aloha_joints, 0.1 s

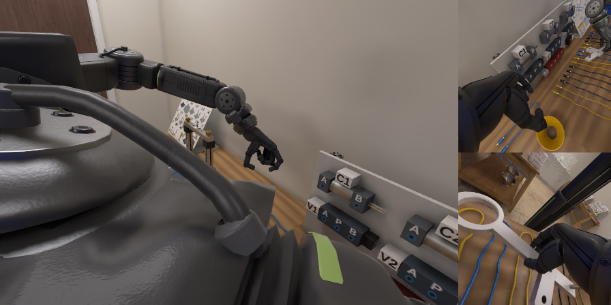R joints 77 67 -122 73 122 -78 -152, 341 -454 96, 0 -1 -100, -82 58 -1, 18, tips 14 23 104, 18 54 106, 3 54 105, -10 54 103, -23 50 92. L joints 92 28 -104 93 97 -42 24, 517 -18 287, -30 -17 -94, -71 69 10, 22, tips 13 -15 90, 14 -63 91, 5 -37 62, -8 -33 56, -18 -33 50. Torso joints 847. Base. Camera 84 -303 590, 66 61 -44, 69 -73 2
[1.608, 0.496, -1.808, 1.617, 1.698, -0.731, 0.412, 0.28, 0.013, -0.015, 0.090, 0.014, -0.063, 0.091, 0.005, -0.037, 0.062, -0.008, -0.033, 0.056, -0.018, -0.033, 0.050, 1.339, 1.164, -2.122, 1.269, 2.125, -1.354, -2.651, 0.23, 0.014, 0.023, 0.104, 0.018, 0.054, 0.106, 0.003, 0.054, 0.105, -0.010, 0.054, 0.103, -0.023, 0.050, 0.092, 0.847, 0.000, 0.000, 0.000]

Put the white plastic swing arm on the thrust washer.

[1.608, 0.496, -1.808, 1.615, 1.698, -0.731, 0.411, 0.28, 0.013, -0.014, 0.090, 0.014, -0.063, 0.091, 0.005, -0.037, 0.062, -0.008, -0.033, 0.056, -0.017, -0.033, 0.050, 1.399, 1.213, -2.105, 1.332, 2.094, -1.412, -2.606, 0.04, 0.014, 0.048, 0.095, 0.017, 0.040, 0.100, 0.003, 0.046, 0.102, -0.011, 0.051, 0.102, -0.023, 0.050, 0.092, 0.847, 0.000, 0.000, 0.000]
